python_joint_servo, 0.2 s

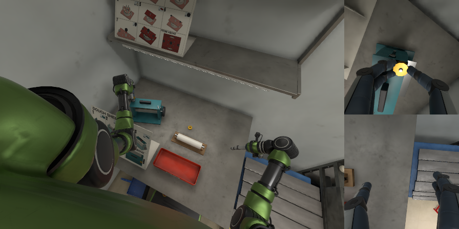R joints 12 6 97 41 -106 75, 518 -238 1003, 17 0 -98, 17 -98 3, 126, tips 0 -75 146, 12 74 147, -12 74 147. L joints 37 21 79 7 -61 169, 558 565 1021, 0 0 -100, 89 45 0, 20, tips 0 19 144, 12 -19 146, -12 -18 146. Torso joints 816. Base. Head 26 57. Camera 98 33 1808, 48 23 -84, 44 -90 0
right.servo_j([0.214, 0.100, 1.691, 0.707, -1.850, 1.300])
right.gripper.move(0.126)
right.move_thumb(0.000, -0.075, 0.146)
right.move_index(0.012, 0.074, 0.147)
right.move_middle(-0.012, 0.074, 0.147)
left.servo_j([0.646, 0.375, 1.374, 0.130, -1.062, 2.945])
left.gripper.move(0.020)
left.move_thumb(0.000, 0.019, 0.144)
left.move_index(0.012, -0.019, 0.146)
left.move_middle(-0.012, -0.018, 0.146)
torso.move(0.816)
base.move(0.000, 0.000, 0.000)
head.move(0.451, 0.999)

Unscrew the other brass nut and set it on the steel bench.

left.servo_j([0.646, 0.375, 1.375, 0.131, -1.064, 2.944])
left.gripper.move(0.021)
left.move_thumb(0.000, 0.020, 0.144)
left.move_index(0.012, -0.020, 0.146)
left.move_middle(-0.012, -0.020, 0.146)
head.move(0.448, 0.999)
